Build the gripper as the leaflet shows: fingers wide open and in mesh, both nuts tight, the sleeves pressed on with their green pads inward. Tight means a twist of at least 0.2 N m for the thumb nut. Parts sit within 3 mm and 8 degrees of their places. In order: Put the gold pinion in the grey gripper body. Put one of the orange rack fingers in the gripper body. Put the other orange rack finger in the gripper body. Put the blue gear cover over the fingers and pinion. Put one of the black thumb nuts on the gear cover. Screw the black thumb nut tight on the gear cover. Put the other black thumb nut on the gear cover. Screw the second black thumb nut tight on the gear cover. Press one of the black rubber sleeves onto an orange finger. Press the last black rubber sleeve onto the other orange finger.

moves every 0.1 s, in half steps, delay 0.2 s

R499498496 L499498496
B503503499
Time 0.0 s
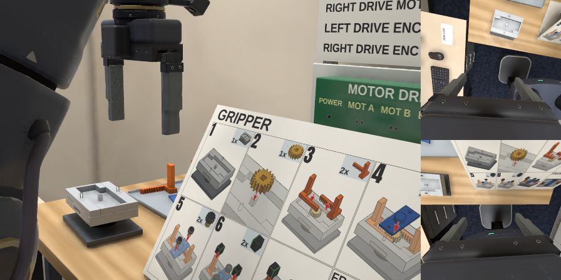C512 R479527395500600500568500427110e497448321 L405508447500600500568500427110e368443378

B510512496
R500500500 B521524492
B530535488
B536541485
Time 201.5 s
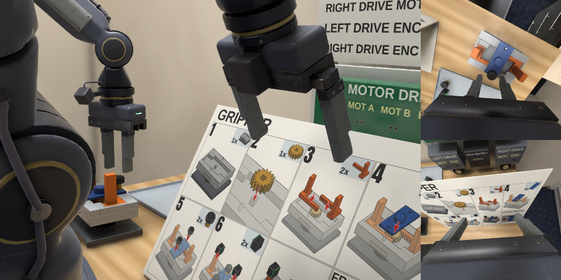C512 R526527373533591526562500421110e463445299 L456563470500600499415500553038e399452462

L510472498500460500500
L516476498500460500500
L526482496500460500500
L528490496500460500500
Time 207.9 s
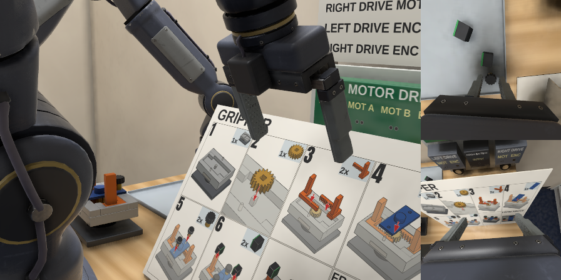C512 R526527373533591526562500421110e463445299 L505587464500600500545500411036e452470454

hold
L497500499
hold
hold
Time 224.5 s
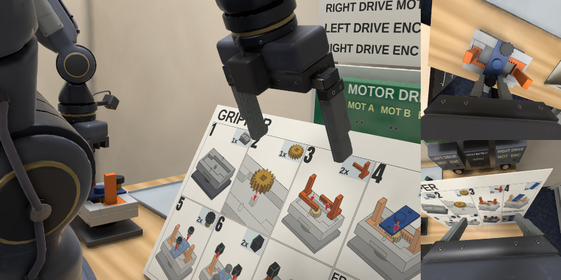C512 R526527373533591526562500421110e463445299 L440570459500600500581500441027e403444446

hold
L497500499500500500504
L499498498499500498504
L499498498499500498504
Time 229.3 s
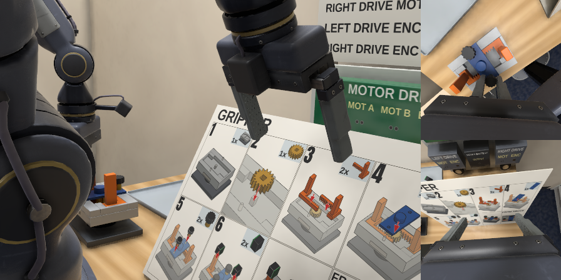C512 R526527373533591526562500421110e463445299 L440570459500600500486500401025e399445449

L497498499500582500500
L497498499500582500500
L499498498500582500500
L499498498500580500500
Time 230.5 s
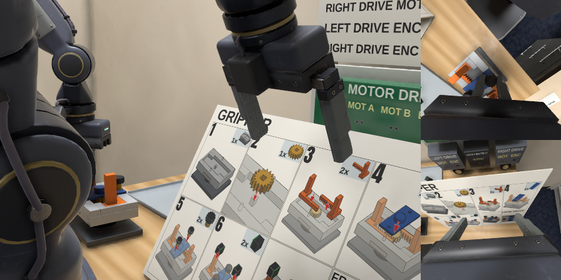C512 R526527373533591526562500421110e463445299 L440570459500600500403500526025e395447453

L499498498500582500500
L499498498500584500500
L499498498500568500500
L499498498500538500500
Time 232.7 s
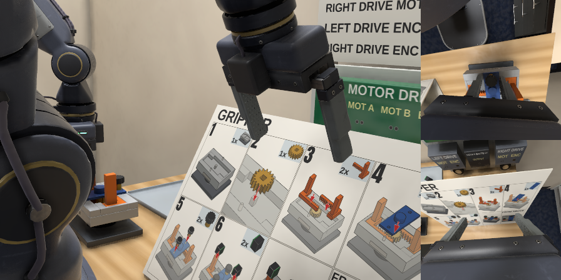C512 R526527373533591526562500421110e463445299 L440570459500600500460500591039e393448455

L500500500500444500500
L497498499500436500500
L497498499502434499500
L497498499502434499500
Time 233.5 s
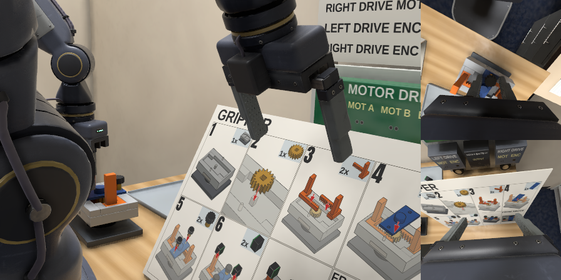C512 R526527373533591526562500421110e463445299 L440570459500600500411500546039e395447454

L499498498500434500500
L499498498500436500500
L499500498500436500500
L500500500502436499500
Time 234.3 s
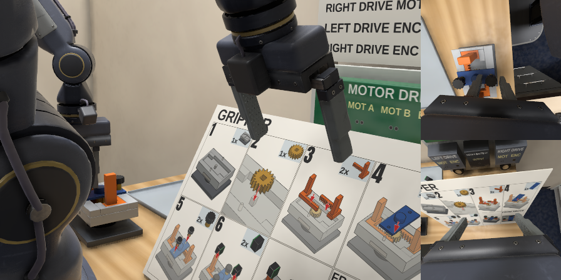C512 R526527373533591526562500421110e463445299 L440570459500600500410500456039e397446452

L499500498500436500500
L499500498500434500500
L499498498502434499500
L497498499502436499500
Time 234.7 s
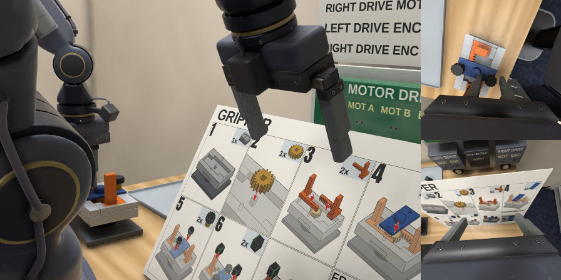C512 R526527373533591526562500421110e463445299 L440570459500600500439500420039e398446451

L497498499500436500500
L498500501499434498500
L500500500500434500500
L497500499500434500500
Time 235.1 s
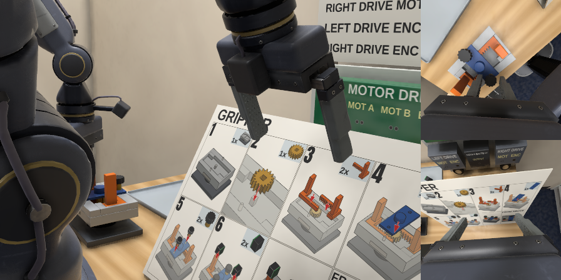C512 R526527373533591526562500421110e463445299 L440570459500600501482501402039e399445449

L499498498500436500500
L499498498500448500500
L500498500500472500500
hold
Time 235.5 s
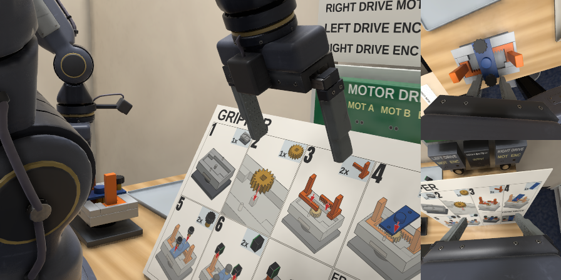C512 R526527373533591526562500421110e463445299 L440570459500600501523501403039e400445448

hold
hold
hold
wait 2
L499500498500500500493
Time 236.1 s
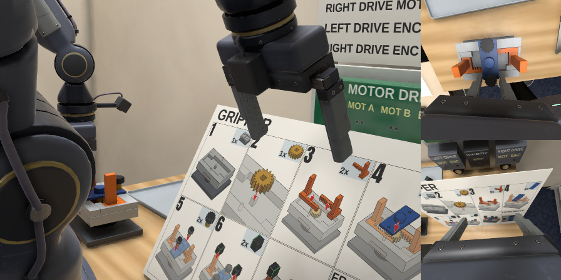C512 R526527373533591526562500421110e463445299 L440570459500600501540501408039e401444448

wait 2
L498500501500500500504
L498500501500500500504
L497498499500500500504
L499498498
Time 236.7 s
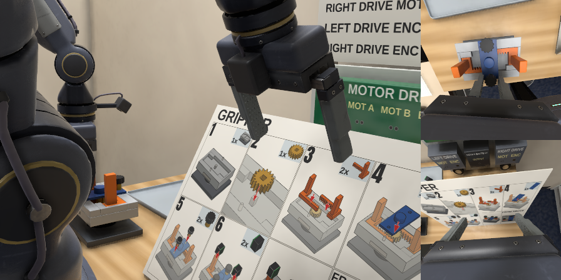C512 R526527373533591526562500421110e463445299 L440570459499600500540501408032e401444448

hold
L500500500500500500493
hold
hold
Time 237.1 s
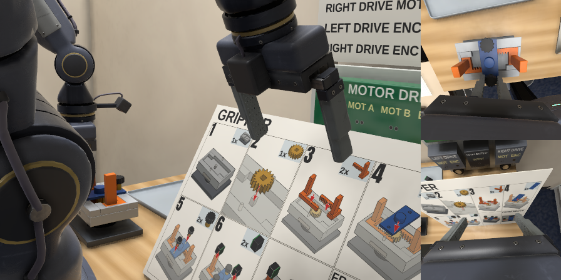C512 R526527373533591526562500421110e463445299 L440570459499600500540501408026e401444448

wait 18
L497500499502514499500
L497500499500546500500
L499500498500572500500
L499500498500584500500
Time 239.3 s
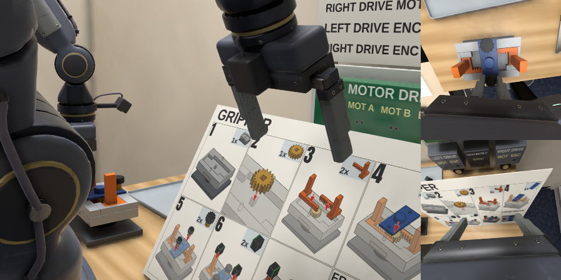C512 R526527373533591526562500421110e463445299 L440570459499600501537501407025e401444448

L499500498500584500500
L497500499500584500500
L497500499500584500500
L497500499500586500500
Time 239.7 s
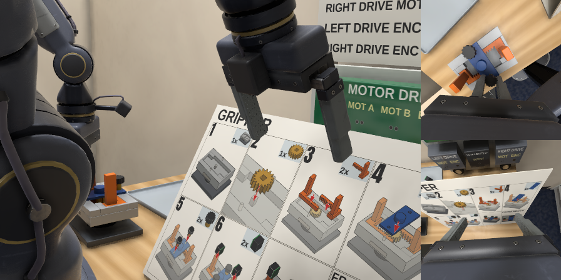C512 R525527373533591526562500421110e463445299 L440570459500600501484501401025e399445449

L497500499500584500500
L497500499500584500500
L497498499500586500500
L499498498500586500500
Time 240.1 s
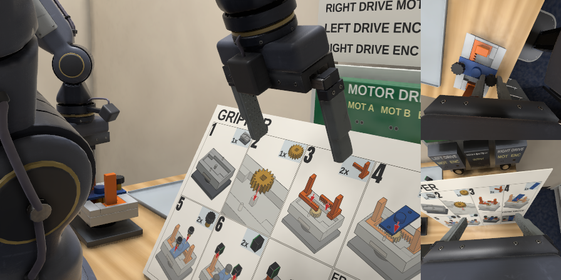C512 R526527373533591526562500421110e463445299 L440570459500600501431501427025e398446451

L499498498500584500500
L497498499500584500500
L497498499500582500500
L497498499501584502500
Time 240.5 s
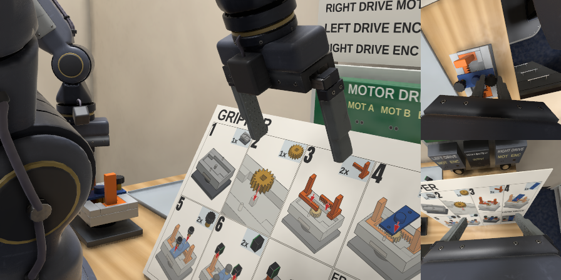C512 R526527373533591526562500421110e463445299 L440570459501600500402501480025e396447452

L497498499501584502500
L497498499500586500500
L497498499500586500500
L498498501500584500500
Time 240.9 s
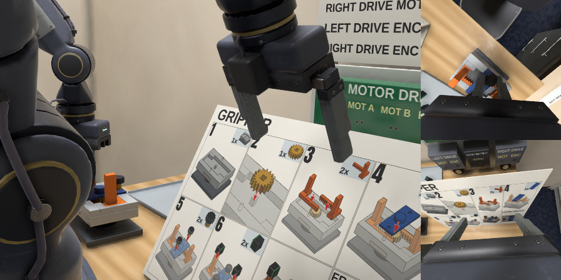C512 R526527373533591526562500421110e463445299 L440570459500600500407500538025e395447454

L500500500500584500500
L500498500501570502500
L500498500500538500500
L500498500500512500500
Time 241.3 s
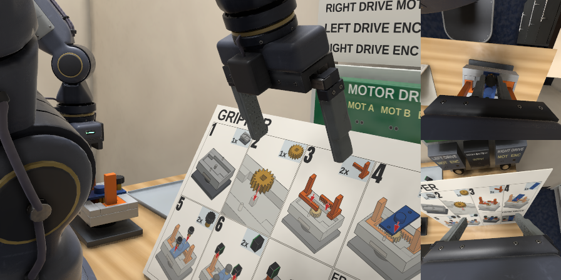C512 R526527373533591526562500421110e463445299 L440570459500600500445500583025e394448455

hold
hold
L499500498500500500514
hold
hold
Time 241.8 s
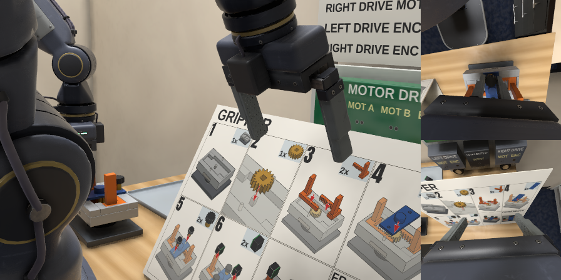C512 R525527373533591526562500421110e463445299 L440570459500600500460500591025e393449456

hold
L498498501
hold
hold
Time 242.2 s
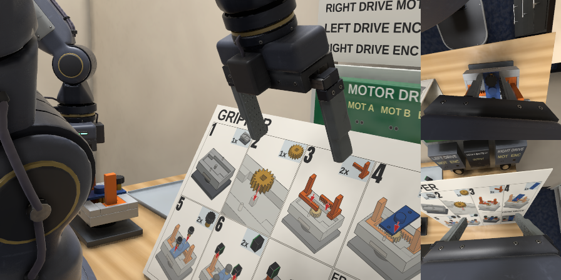C512 R526527373533591526562500421110e463445299 L440570459500600500460500592039e394449456

hold
hold
L499500498
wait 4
L499498498500488500500
L499498498500464500500
L497498499500444500500
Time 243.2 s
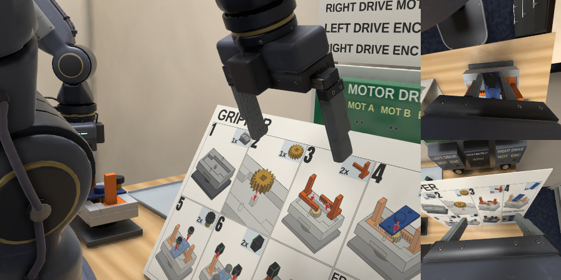C512 R526527373533591526562500421110e463445299 L440570459500600500460500592039e394449456

L497500499500436500500
L499500498500434500500
L500500500500434500500
L500498500502436499500
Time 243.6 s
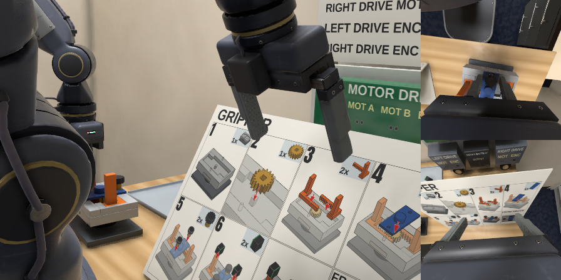C512 R526527373533591526562500421110e463445299 L440570459500600499432500573039e394448455

L499498498502434499500
L499498498500434500500
L497500499500436500500
L497500499500436500500
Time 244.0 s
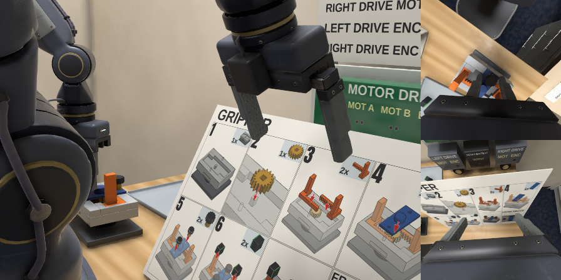C512 R526527373533591526562500421110e463445299 L440570459500600500406500535039e395447454

L497500499500434500500
L499498498500434500500
L499498498500434500500
L499500498500434500500
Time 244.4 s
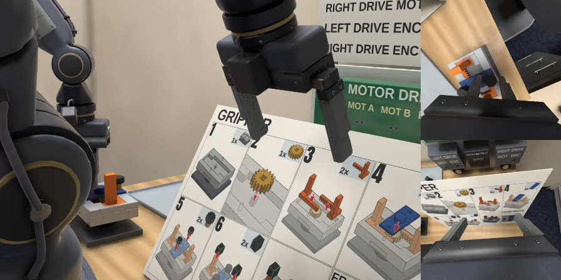C512 R526527373533591526562500421110e463445299 L440570459500600500401500489039e396447453

L499500498500436500500
L498500501500436500500
L498498501500434500500
L498498501502434499500
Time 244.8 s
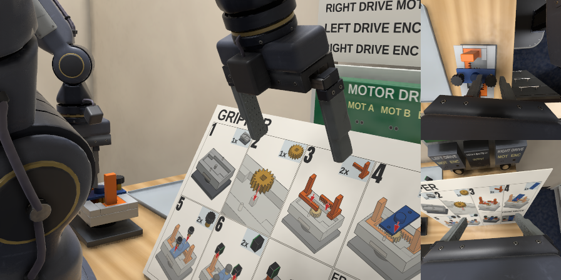C512 R526527373533591526562500421110e463445299 L440570459500600500416500446039e397446451

L499498498502434499500
L499500498500436500500
L499500498500436500500
L498500501500434500500
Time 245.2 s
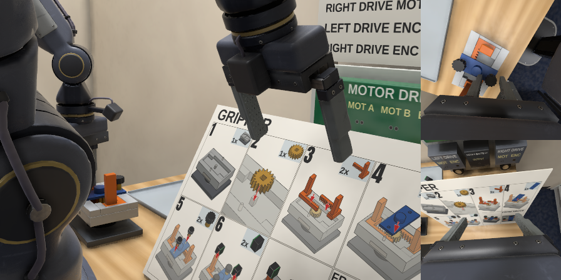C512 R526527373533591526562500421110e463445299 L440570459500600501450501413039e398445450

L497498499500434500500
L497498499500434500500
L499500498500436500500
L499500498499434498500
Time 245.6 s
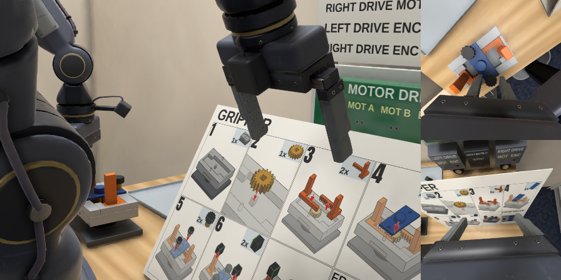C512 R526527373533591526562500421110e463445299 L440570459500600501494501400039e400445449

L500500500499446498500
L500498500500472500500
hold
hold
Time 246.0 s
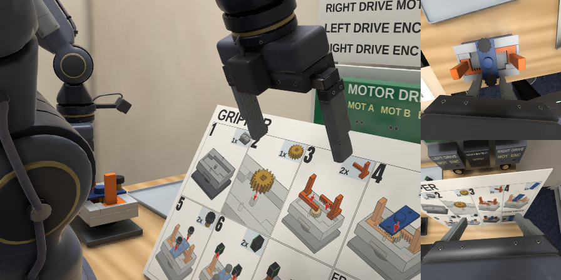C512 R526527373533591526562500421110e463445299 L440570459500600501537500407039e401444448

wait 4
L497500499500500500493
hold
hold
L500498500502500499493
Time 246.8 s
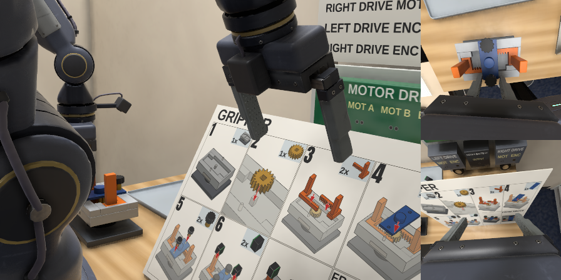C512 R526527373533591526562500421110e463445299 L440570459500600500540501408038e401444448

hold
L500498500500500500493
hold
hold
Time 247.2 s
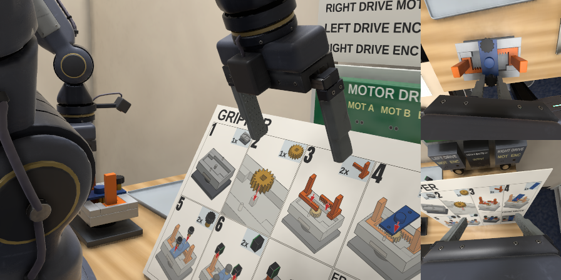C512 R526527373533591526562500421110e463445299 L440570459500600501540501408025e401444448

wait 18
L497500499500514500500
L497500499500546500500
L497500499500574500500
L497500499500584500500
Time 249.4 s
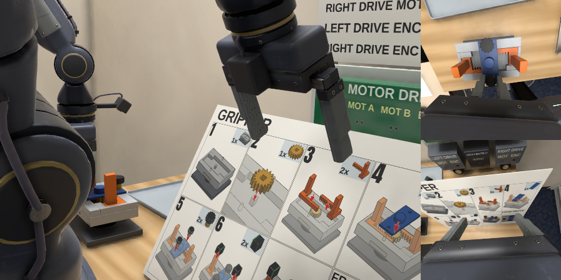C512 R526527373533591526562500421110e463445299 L440570459500600501538501407025e401445448

L497500499500586500500
L497500499500584500500
L497498499500584500500
L497498499500584500500
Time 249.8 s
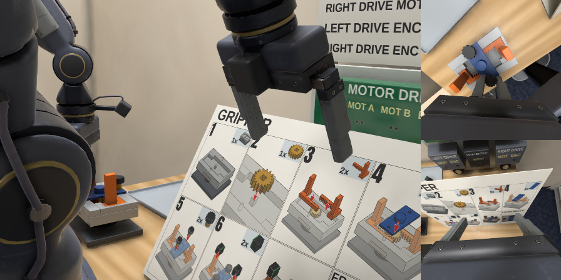C512 R526527373533591526562500421110e463445299 L440570459500600501484501401025e399445449

L497498499500584500500
L497498499500584500500
L499498498501586502500
L499498498501584502500
